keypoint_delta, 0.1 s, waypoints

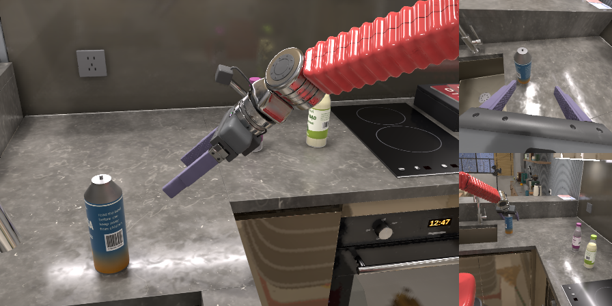R -82 416 737, -70 70 13, 19 1 98, 102. Camera 1479, 1 45 89, 100 -1 0

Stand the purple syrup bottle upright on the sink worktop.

R542490547497502509507501507
